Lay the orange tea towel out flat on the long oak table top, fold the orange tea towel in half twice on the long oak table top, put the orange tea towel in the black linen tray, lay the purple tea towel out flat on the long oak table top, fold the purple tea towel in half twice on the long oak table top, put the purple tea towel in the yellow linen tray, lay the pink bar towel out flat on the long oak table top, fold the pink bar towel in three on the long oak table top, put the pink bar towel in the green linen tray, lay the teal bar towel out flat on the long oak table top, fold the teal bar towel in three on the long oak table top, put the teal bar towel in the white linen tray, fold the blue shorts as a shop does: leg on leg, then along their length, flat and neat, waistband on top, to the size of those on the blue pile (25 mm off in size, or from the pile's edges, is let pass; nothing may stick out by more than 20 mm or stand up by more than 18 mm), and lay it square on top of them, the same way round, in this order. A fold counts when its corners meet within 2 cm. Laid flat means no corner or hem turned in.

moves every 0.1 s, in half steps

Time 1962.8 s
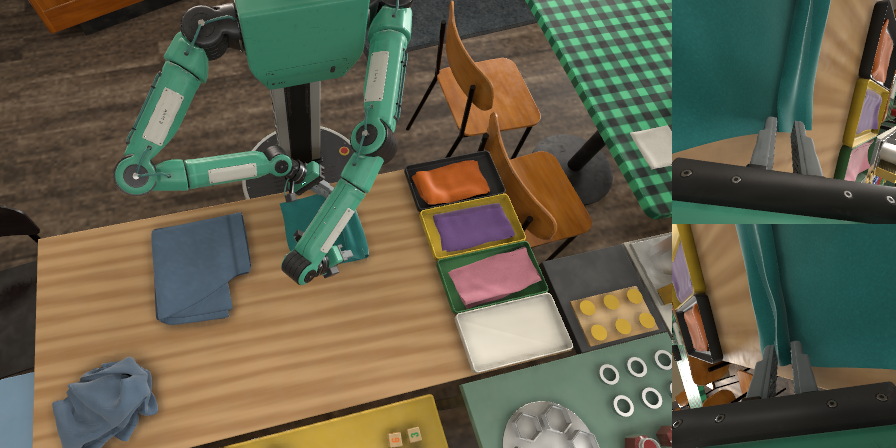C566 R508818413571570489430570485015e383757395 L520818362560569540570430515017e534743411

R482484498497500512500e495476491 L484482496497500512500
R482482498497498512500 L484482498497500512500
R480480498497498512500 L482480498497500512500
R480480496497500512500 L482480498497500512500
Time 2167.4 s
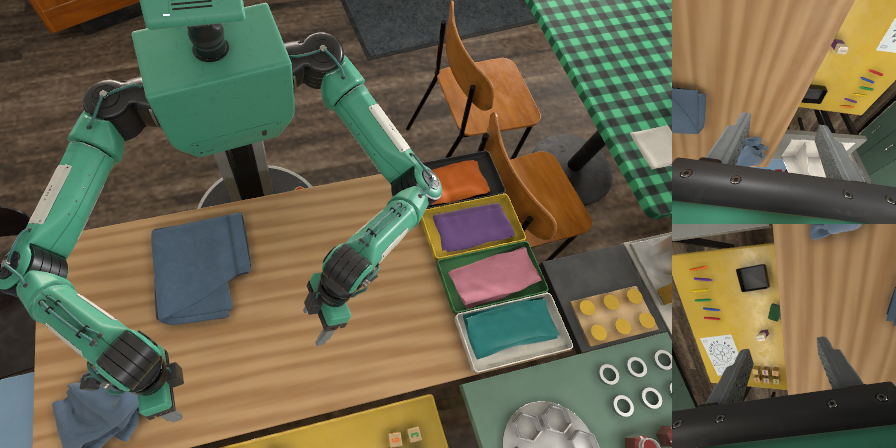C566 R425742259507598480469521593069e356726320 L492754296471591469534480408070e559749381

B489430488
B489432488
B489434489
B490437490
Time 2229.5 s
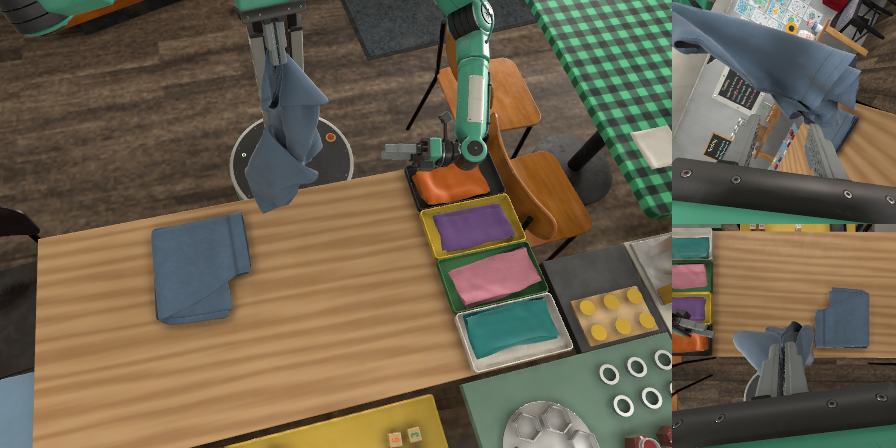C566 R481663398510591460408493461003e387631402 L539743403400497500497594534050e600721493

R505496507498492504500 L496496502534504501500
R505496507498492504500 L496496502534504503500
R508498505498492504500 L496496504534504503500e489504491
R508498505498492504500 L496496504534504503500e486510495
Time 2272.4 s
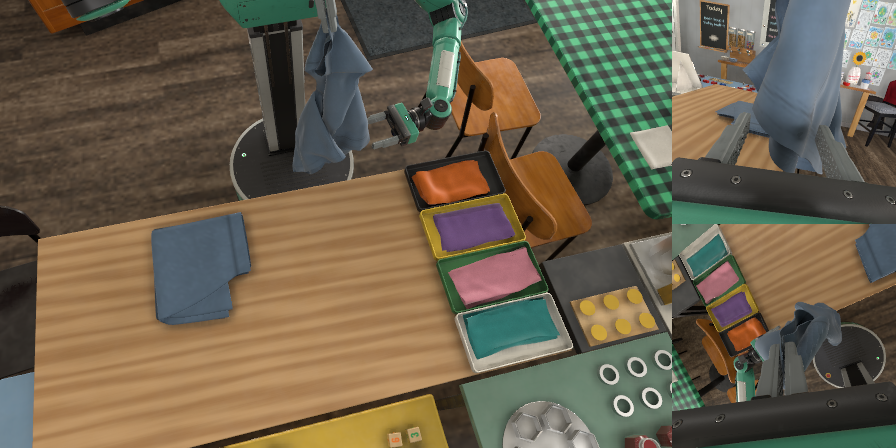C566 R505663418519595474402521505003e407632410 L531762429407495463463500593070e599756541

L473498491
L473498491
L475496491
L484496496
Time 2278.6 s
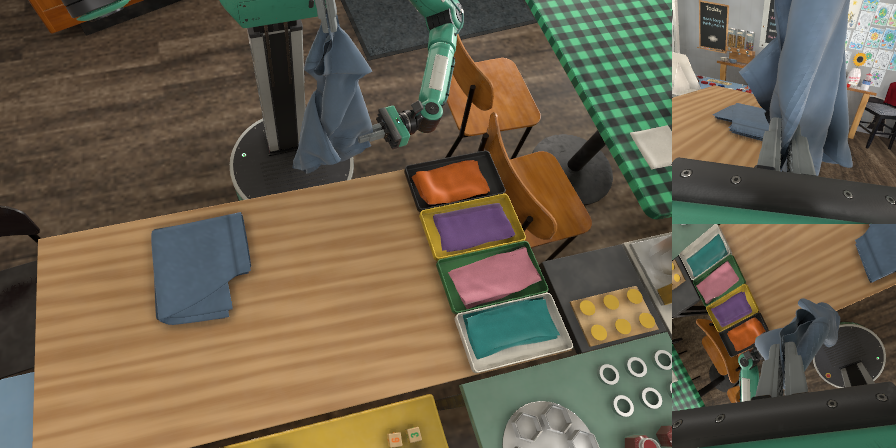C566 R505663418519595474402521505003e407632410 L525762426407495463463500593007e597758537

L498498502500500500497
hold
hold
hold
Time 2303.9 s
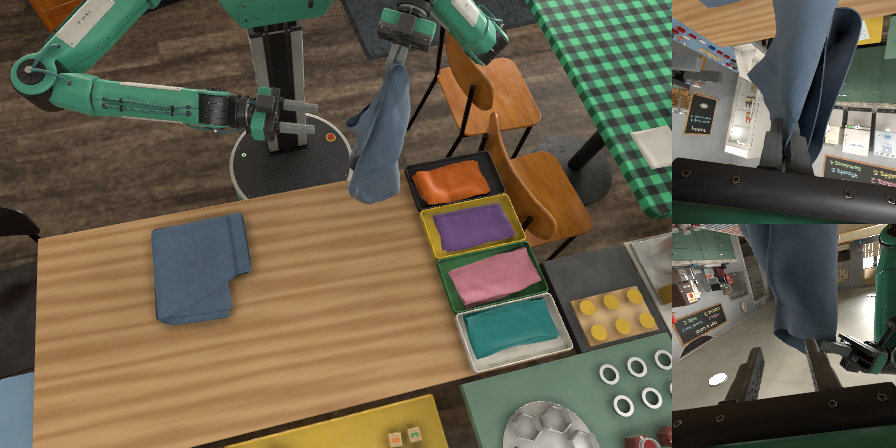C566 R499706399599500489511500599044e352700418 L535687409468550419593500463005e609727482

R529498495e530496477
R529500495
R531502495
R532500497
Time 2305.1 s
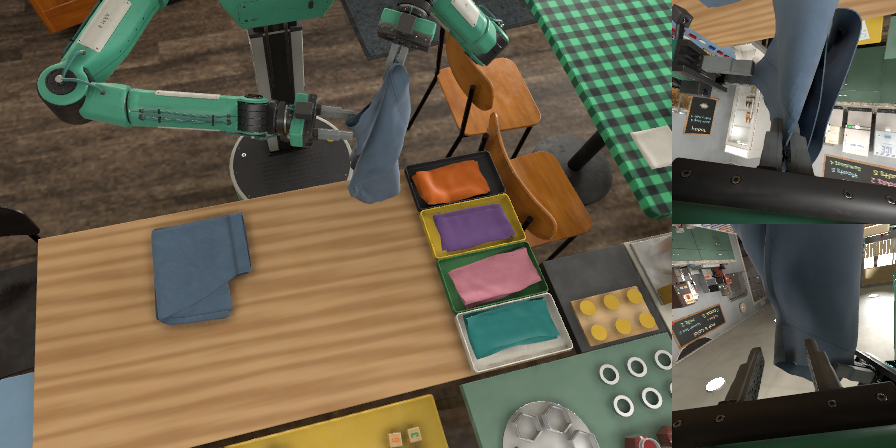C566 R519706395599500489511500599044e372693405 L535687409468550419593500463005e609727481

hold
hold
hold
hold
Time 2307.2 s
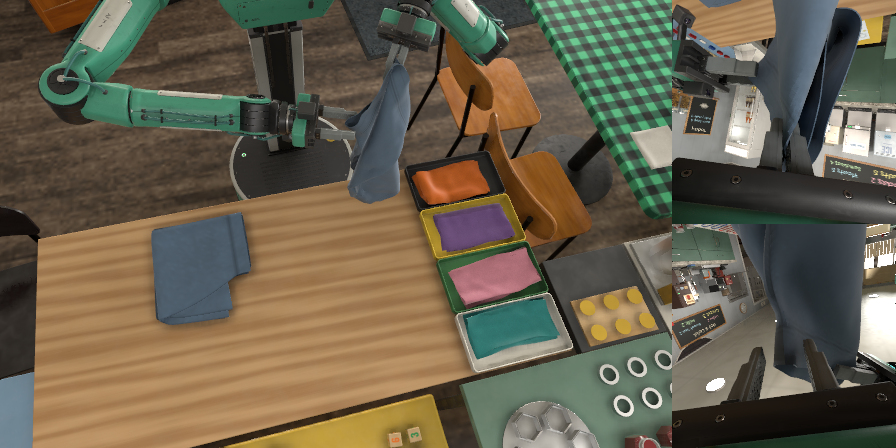C566 R519706395599500489511500599041e373693405 L535687409468550419593500463005e609727481

hold
R498498504500500500497
hold
R500496504498500500497
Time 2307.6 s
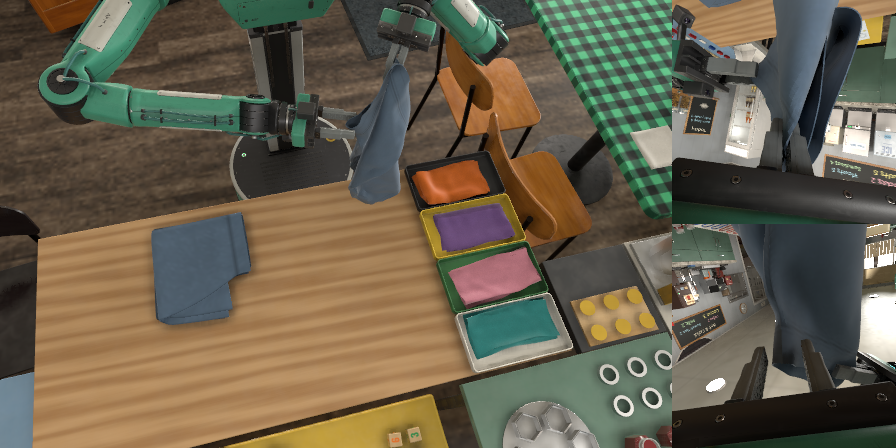C566 R519706395599500489511500599036e372693405 L535687409468550419593500463005e609727481

hold
R500498502500500500497
hold
R498498504500500500497
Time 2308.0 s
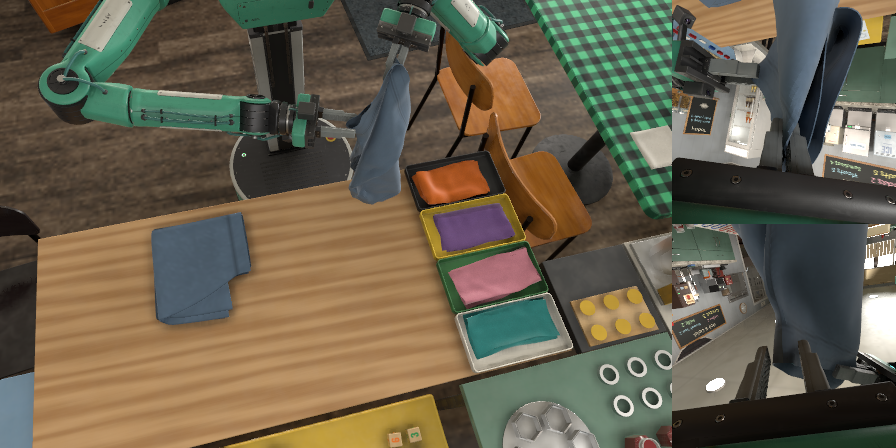C566 R519706395599500489511500599030e373692405 L535687409468550419593500463005e610727482

hold
R500498504500500500497
R500498502
R500498502500500500497
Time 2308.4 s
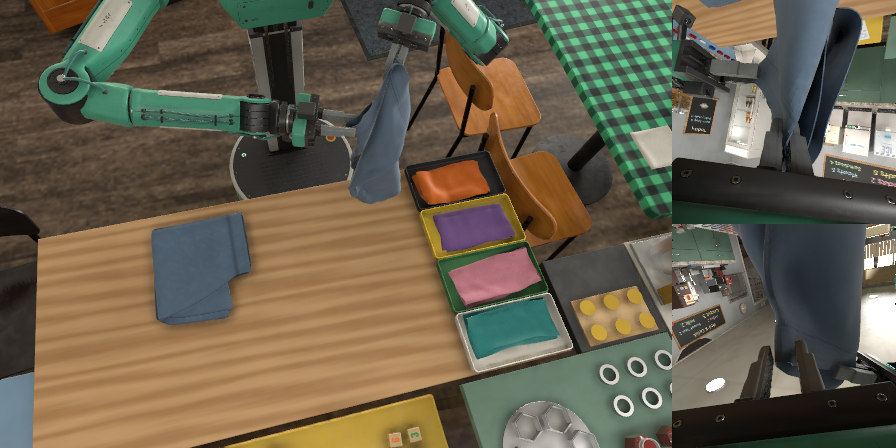C566 R519706395599500489511500599024e373692405 L535687409468550419593500463005e609727482

hold
R498496504500500498497
hold
R498498504500500500497
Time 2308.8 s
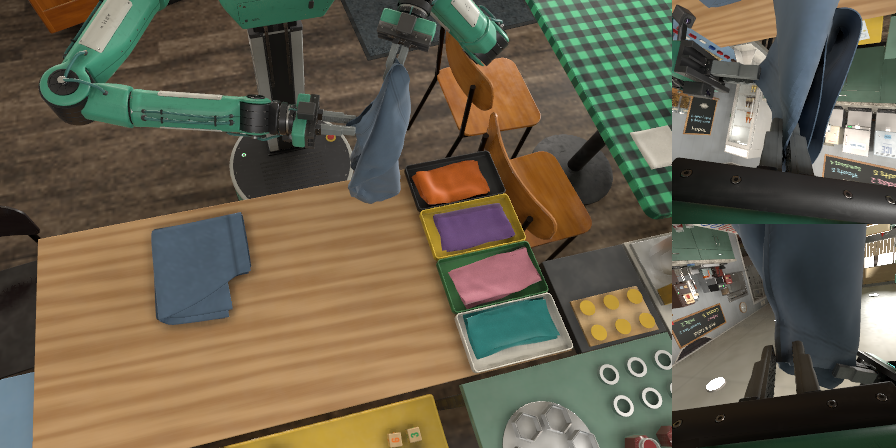C566 R519706395599500489511500599018e372693405 L535687409468550419593500463005e610727482

hold
R500498504500500500497
hold
R500498502500500500497
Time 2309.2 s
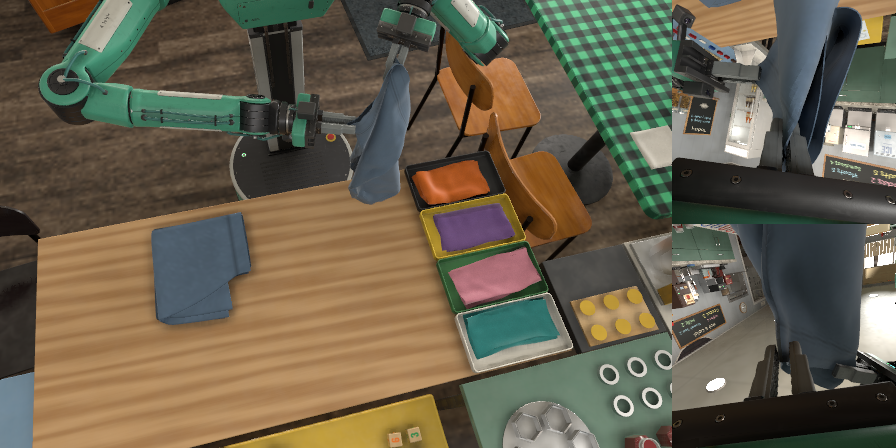C566 R519706395599500489511499599012e373693405 L535687409468550419593500463005e609727482

hold
R498498504498500500497
R498498504
hold
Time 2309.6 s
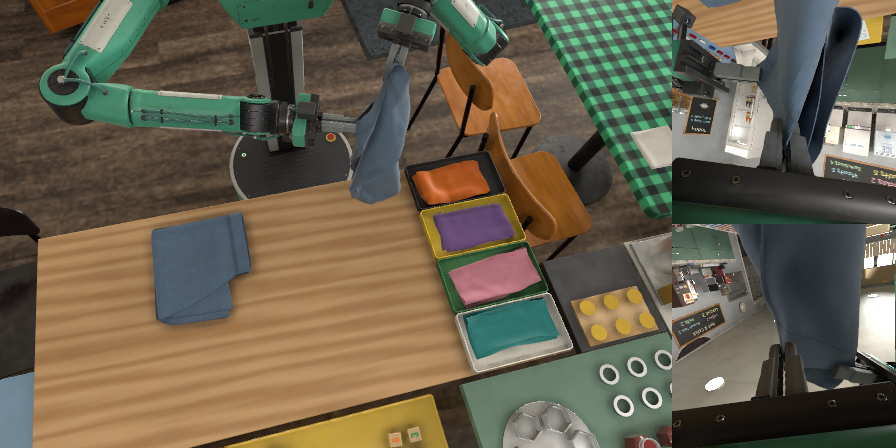C566 R519706395599500489511500599004e373693405 L535687409468550419593500463005e609727481

hold
hold
hold
hold
hold
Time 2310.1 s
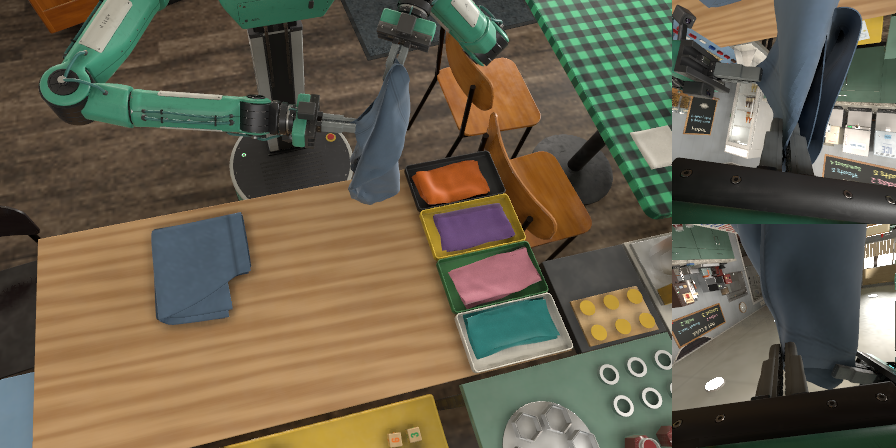C566 R519706395599500489511500599004e373693405 L535687409468550419593500463005e609727481

R498498502500500500497
hold
hold
hold
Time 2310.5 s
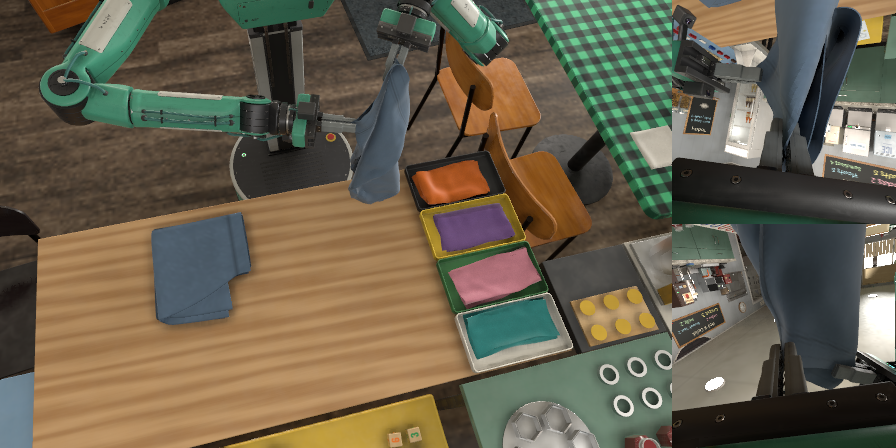C566 R519706395599500489511500599003e373694405 L535687409468550419593500463005e609727481

hold
hold
hold
hold
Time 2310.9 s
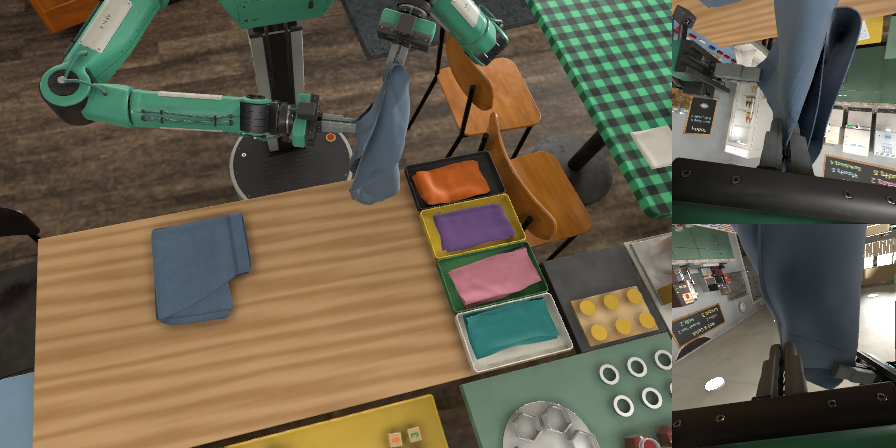C566 R519706395599500489511500599003e373694405 L535687409468550419593500463005e609727481

hold
hold
hold
hold
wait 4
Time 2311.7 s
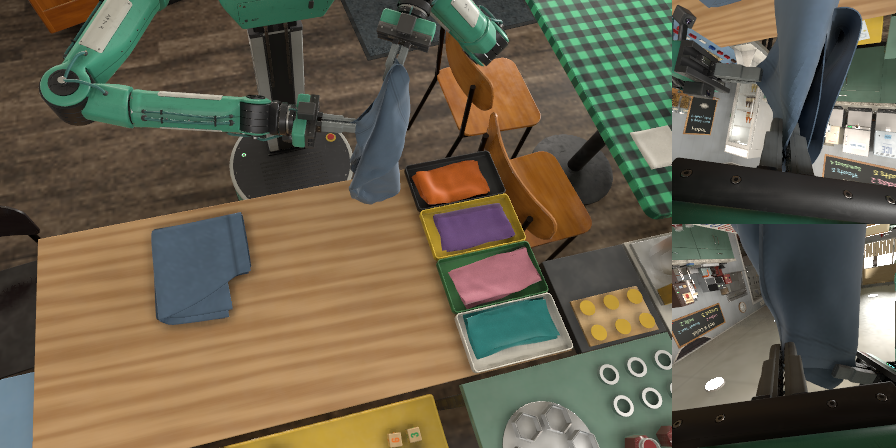C566 R519706395599500489511500599003e373694405 L535687409468550419593500463005e609727481

hold
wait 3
R491472505501498508500 L493470507
R485448509502496516500 L487444509
R483434508502494520500 L485430511
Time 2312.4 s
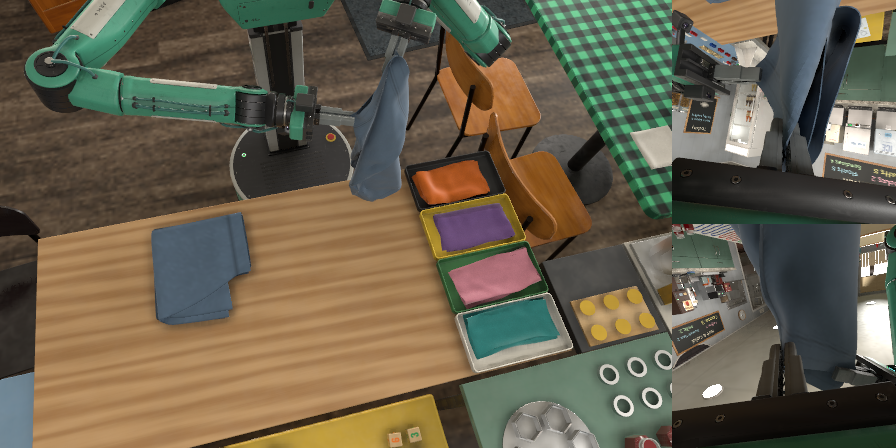C566 R518699396599507491509500600003e372682405 L534680410468550419593500463005e609723477

R483436510502494520500 L487432513
R485436509502494518500 L489432511500500500500
R487436507502494518500 L489432509
R487436505502492520500 L487432507
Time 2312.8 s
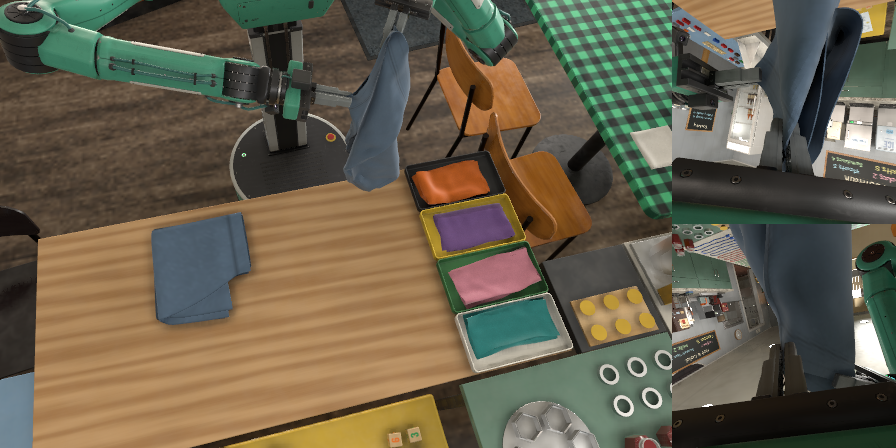C566 R515685397598520496504499600003e371659408 L531666411468550420593500463005e607712467

R485438507502494520500 L487436507e493442467
R489462505501496512500e497466512 L491460507e499460486
R496484504 L497482506e502484498
hold
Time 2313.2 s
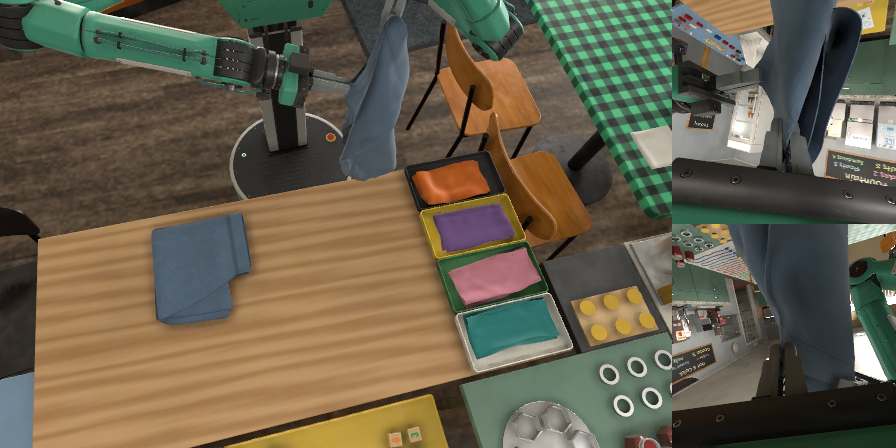C566 R514679398596527499501498600003e370649412 L530660412468550420593500463005e606703462

hold
hold
R498500504
hold
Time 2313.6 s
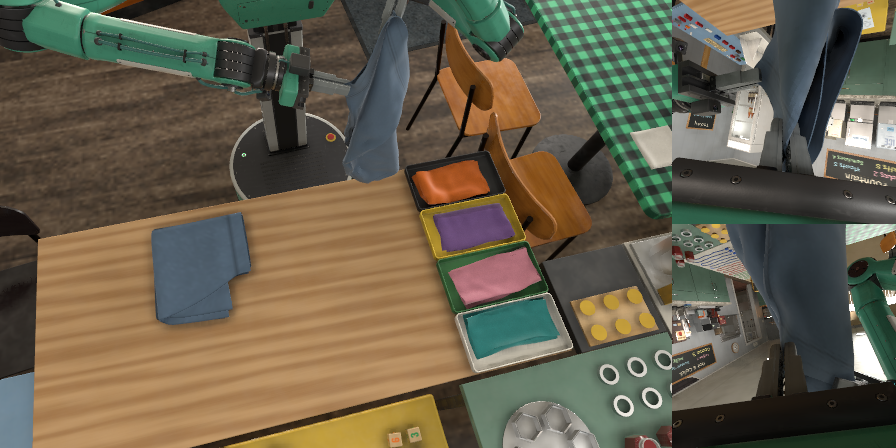C566 R514679398596527499501498600003e370649412 L530660411468550420593500463005e606703462

L499498506500500500540
hold
hold
hold
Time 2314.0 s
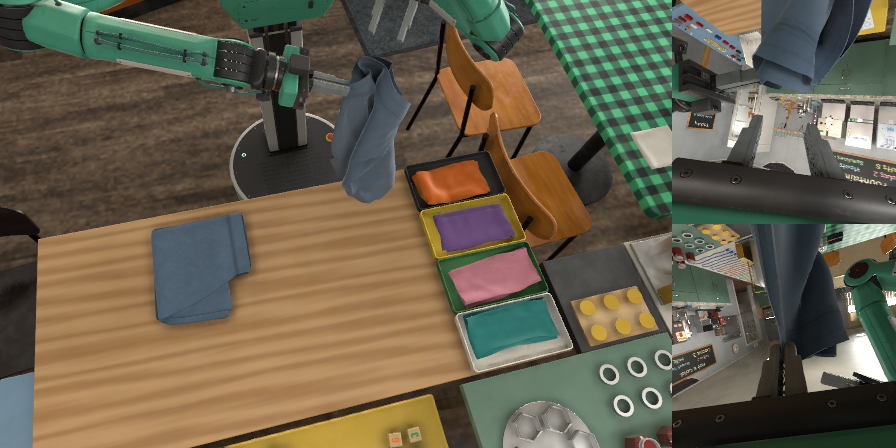C566 R514679398596527499502498600003e370649412 L530660412468550420593500463045e606703463

hold
hold
hold
hold
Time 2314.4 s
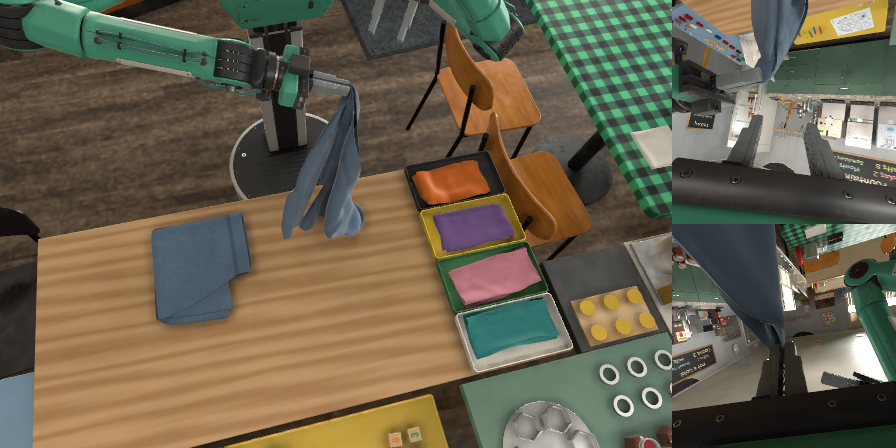C566 R514679398596527499502498600003e370649412 L530660412468550420593500463045e606703463

L498498504
hold
L498498502
hold
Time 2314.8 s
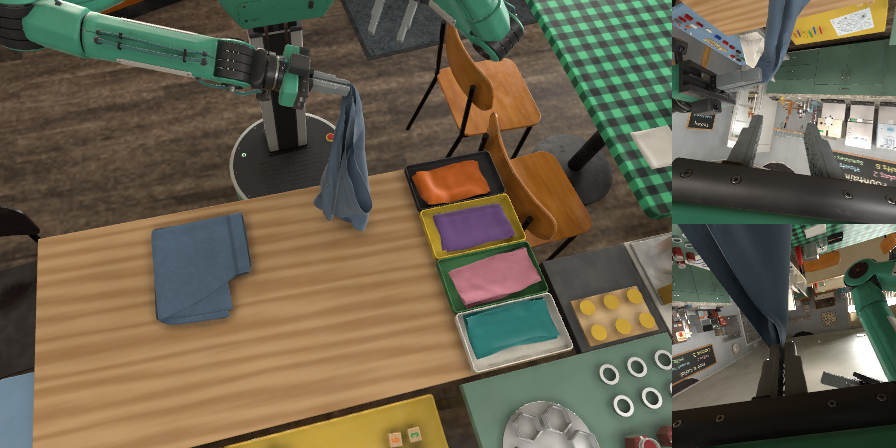C566 R514679398596527499502498600003e370649412 L530660412468550420593500463045e606703462

hold
hold
hold
hold
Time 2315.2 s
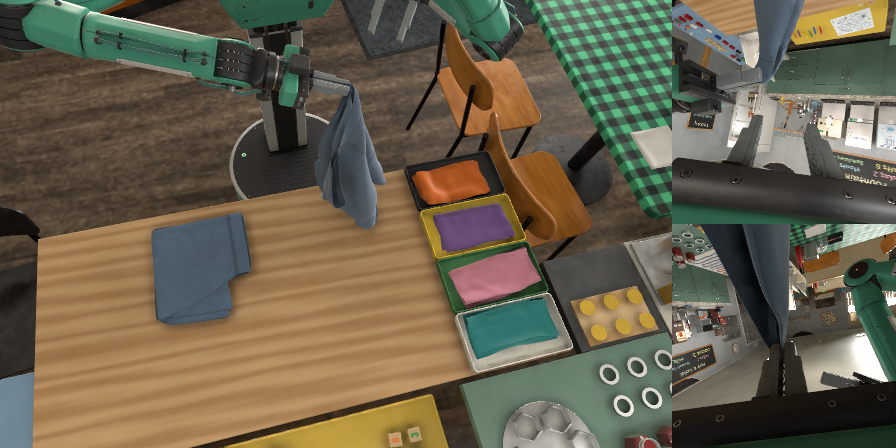C566 R514679398596527499502498600003e370649412 L530660412468550420593500463045e606703462

hold
hold
hold
R496490502500498504500 L508490523e520484520
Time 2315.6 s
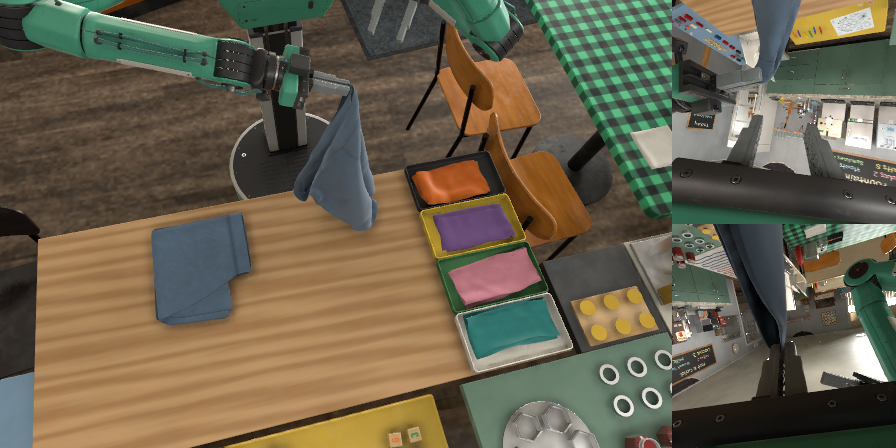C566 R514679398596528499501498600003e370649412 L530660412468550420593500463045e606703462

R490484501497498508500 L518480542e540468540
R488482503497498510500 L525476553e536470540
R487484505497498510500 L525476553e525482531
R486486501497496510500 L523478549e521486528
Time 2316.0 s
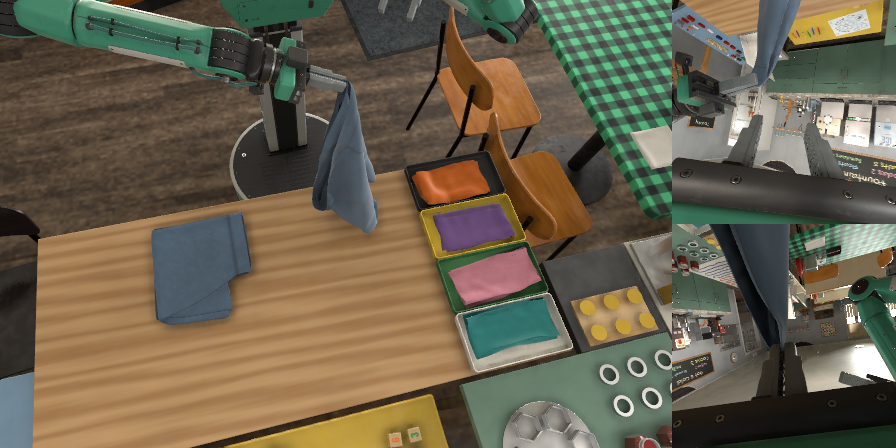C566 R511676398594535500500500600003e369644414 L535655422468550419593500463045e613697470

R484486496497496510500 L524486543500502500500e532486547
R484486498497498512500 L529508527502512504500e543514577
R484482502495498514500 L535528513501522508500e538554588
R483482504495498514500 L539538508501528510500e520578580
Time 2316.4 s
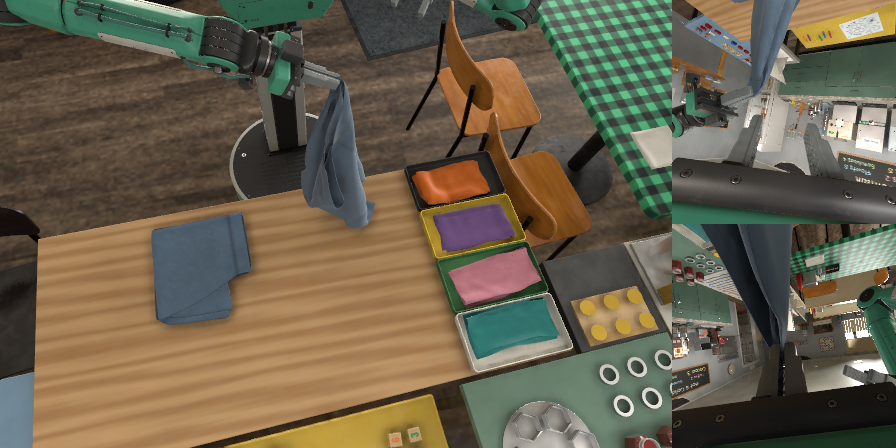C566 R508673397590543501498503600003e368640417 L542658427458549424588504453045e621700484

R482480502495498514500 L540538506501528510500e509578569
R480484502495498514500 L538540504503528510500e502574562
R478484502495498514500 L536542504503528508500e493570552
R478482502495498514500 L536540504501528508500
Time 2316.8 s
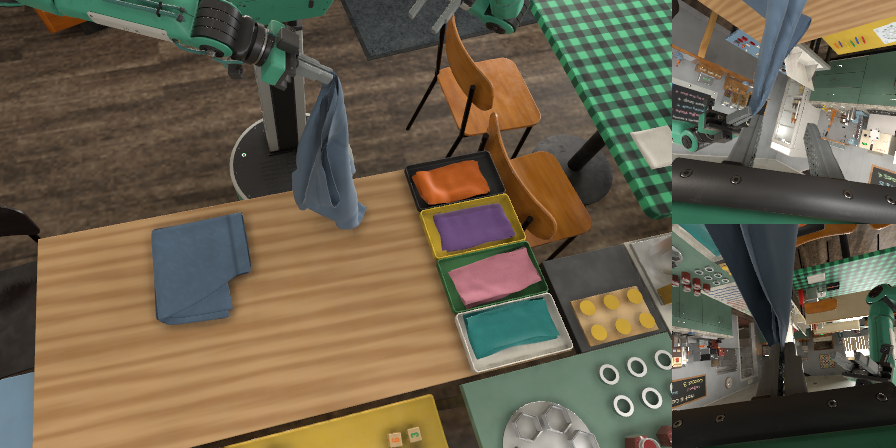C566 R504670397585552500496506600003e367634420 L551667427439546436576511436045e622716498

R478482504495498514500 L538540504501528510500
R480482504495496514500 L540538504501528510500
R481482504495498514500 L540538504503528508500
R482482502495498514500 L540538504503528508500
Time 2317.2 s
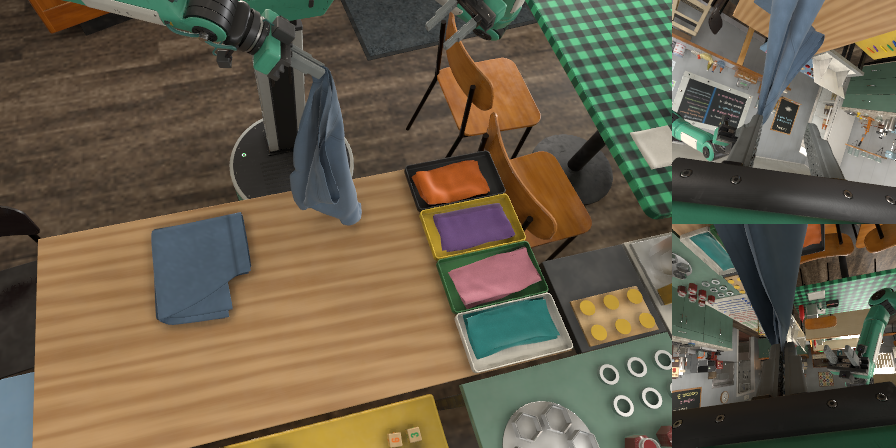C566 R500667397579561499494509599003e367630423 L560676428424542451559517421045e618728505

R480482502495498514500 L536538502501526508500
R480482502495498514500 L529546493495522506500
R480482500497498514500 L520554482492518503500
R482484500497496512500 L516556477490516503500
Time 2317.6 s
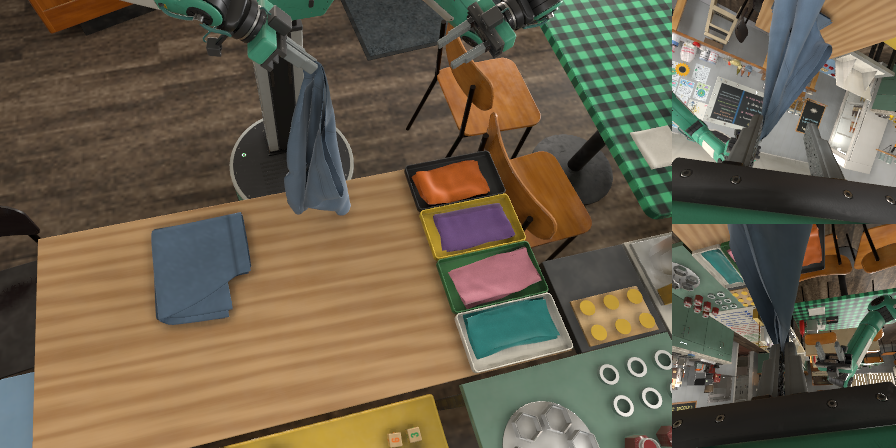C566 R497663397572569499491511599003e368626426 L567686425415536462545516412045e614736506

R482486502495496512500 L516558477488516503500
R482488500495498514500 L516558479486516503500
R482486502497498514500 L516558479488516503500
R482486500497498514500 L516558479488514503500
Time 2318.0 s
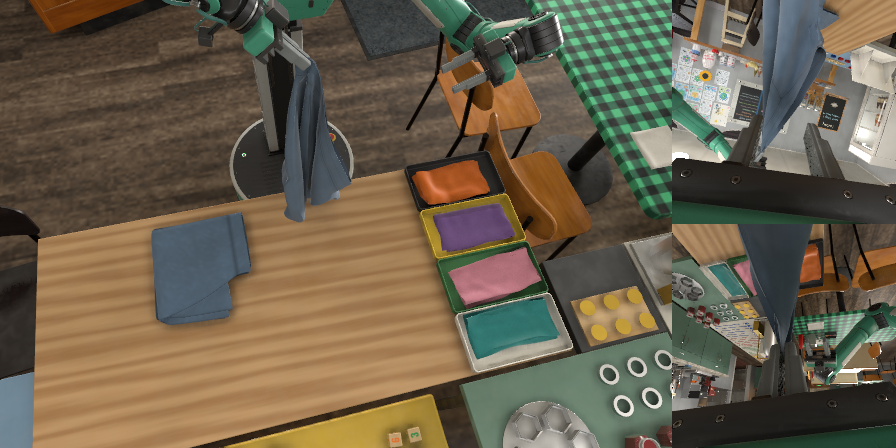C566 R493661396565576498488513598003e369623428 L571699420410531470534508406045e608744504

R482486498495498512500 L516560479488514503500
R482486500495498512500 L516560479488514503500
R480486502497498514500 L516560479488514503500e491510491
R482488502497498512500 L506560484491510505500e499506506
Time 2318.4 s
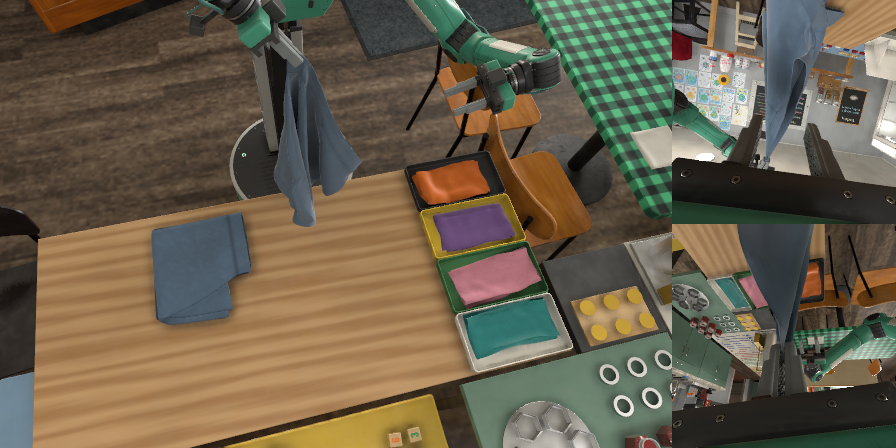C566 R490659396558582497485514598003e370620429 L575713415406525477524500403045e603748503

R484492502497498510500 L493558487495502508500e491516511
R486494503495498510500 L485554488497500510500e475526508
R486494503495498510500 L481554486497500512500
R486494503497498508500 L481556486499500512500
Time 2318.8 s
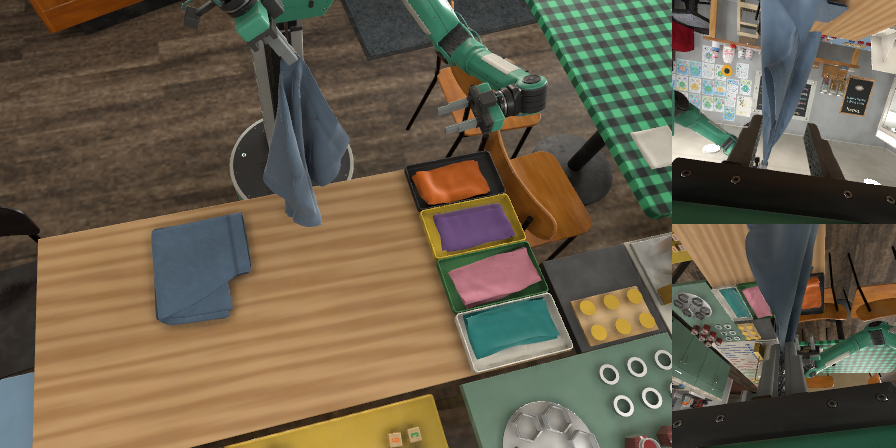C566 R487658396552585495483516597003e371618431 L572725412404517477523500403045e599753505

R486496503497500508500 L481556486499498510500
R484494502497500510500 L483556486497498510500
R486492503495498508500e507488507 L487550487497500510500
R490494503497498506500 L493532493
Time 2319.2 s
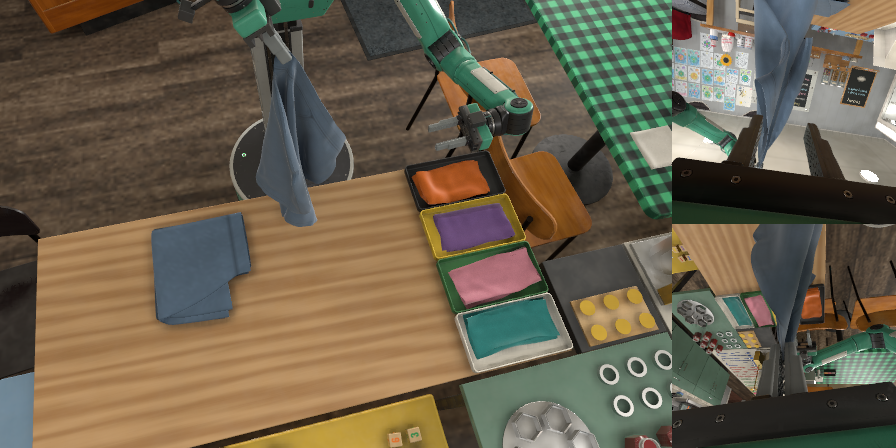C566 R485657396547588494481517597003e372616432 L569737408403509477523500403045e593759505

L496508500500500502500
hold
hold
hold
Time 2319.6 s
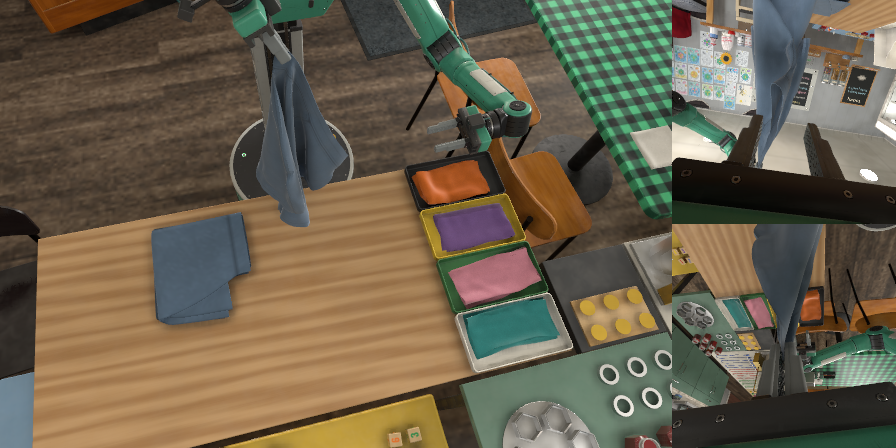C566 R485657396546589494481517597003e372616433 L569737408403509477523500403045e592759505

hold
L500496500
hold
hold
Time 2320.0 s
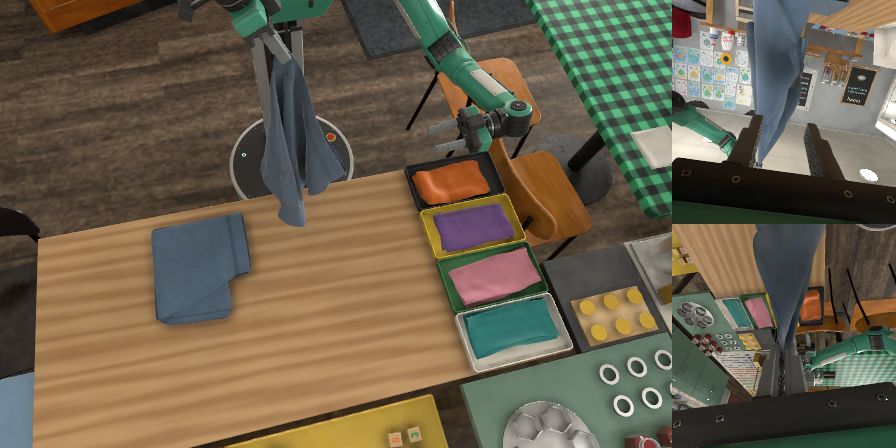C566 R485657396546589494481517597003e372616433 L569737408403509477523500403045e592759505

hold
hold
hold
hold
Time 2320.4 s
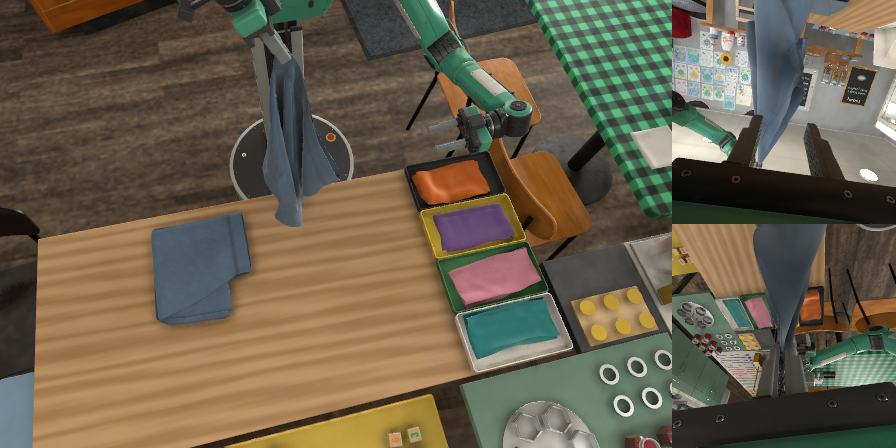C566 R485657396546589494481517597003e372616433 L569737408403509477523500403045e592759505

hold
hold
hold
hold
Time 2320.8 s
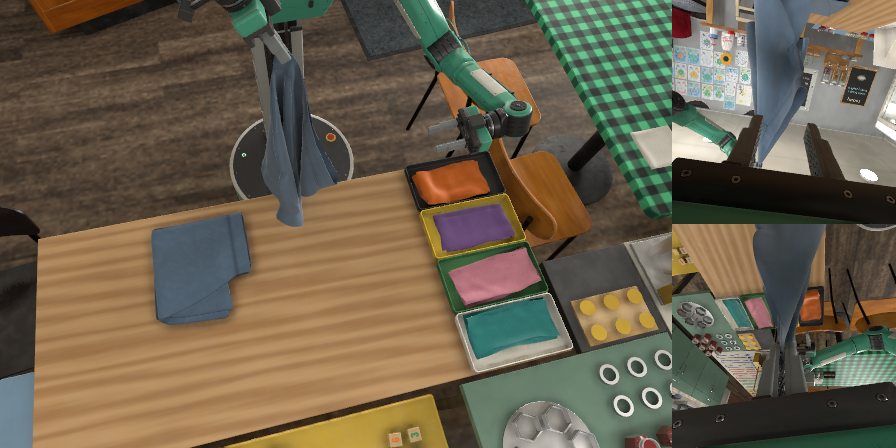C566 R485657396546589494481517597003e372616433 L569737408403509477523500403045e592759505

hold
hold
hold
hold
